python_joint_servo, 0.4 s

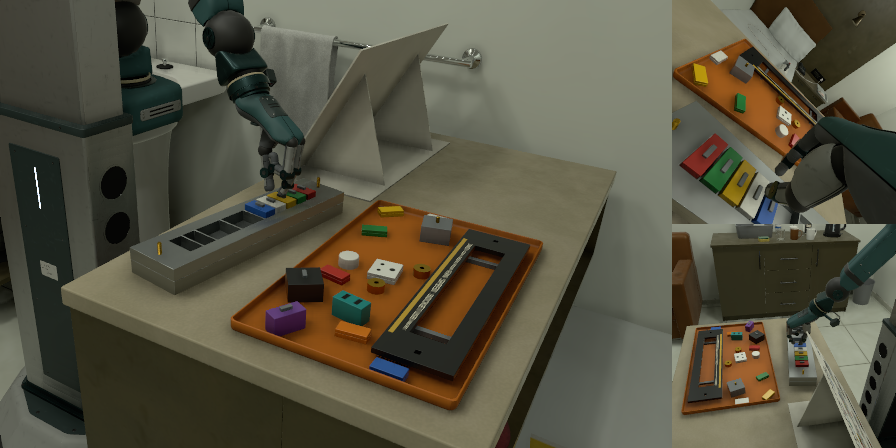R joints 109 20 123 -1 -10, -98 -484 82, -10 1 -99, -20 -98 1, 4, tips 15 33 125, 16 60 125, 7 43 73. Torso joints 559. Base. Camera -903 -1013 475, 80 42 -43, 49 -87 6
arm.servo_j([1.905, 0.340, 2.152, -0.014, -0.169])
arm.gripper.move(0.004)
arm.move_thumb(0.015, 0.033, 0.125)
arm.move_index(0.016, 0.060, 0.125)
arm.move_middle(0.007, 0.043, 0.073)
torso.move(0.559)
base.move(0.000, 0.000, 0.000)

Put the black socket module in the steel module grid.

arm.servo_j([1.905, 0.340, 2.152, -0.015, -0.169])
arm.move_index(0.015, 0.061, 0.125)
base.move(0.003, 0.000, -0.036)
